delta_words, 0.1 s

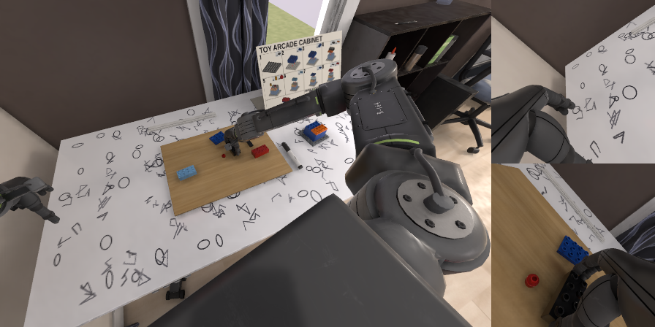R -50 549 468, 0 100 0, -56 0 83, 57, tips 13 4 105, 19 74 106, 5 74 105, -8 34 48, -18 34 44. L -441 385 161, 0 100 0, 68 0 -73, 81, tips 12 8 104, 20 -86 105, 5 -87 105, -9 -34 55, -18 -33 50. Base. Head -33 55. Camera 1288, 0 82 58, 100 0 0

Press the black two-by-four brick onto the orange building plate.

R right 11 up 24 away 3 close 15t503543489i499478497m500478495r500500500l500500500 L right 0t500500500i500501500m500500500r500500500l500500500
